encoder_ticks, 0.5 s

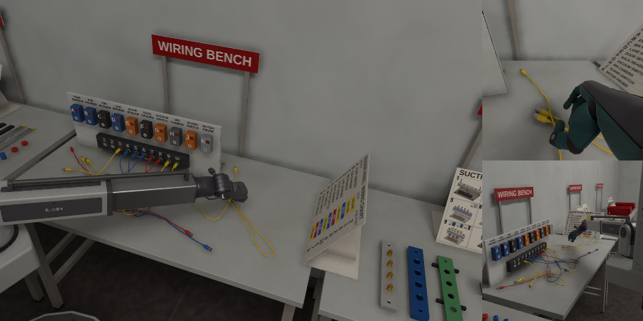R joints 33 82 245 35 -51 -15, 791 -347 51, 18 40 -90, 91 -41 0, 10, tips 17 27 104, 17 68 106, 6 36 87, -8 31 78, -18 32 70. Torso joints 680. Base. Camera -146 -984 1047, 68 44 -58, 58 -81 6
2427,2977,245,2445,1472,1872,10,17,27,104,17,68,106,6,36,87,-8,31,78,-18,32,70,680,0,0,2048

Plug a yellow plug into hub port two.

2391,2937,238,2449,1523,1874,10,17,28,104,17,68,106,6,36,86,-9,31,77,-17,32,70,680,0,0,2048
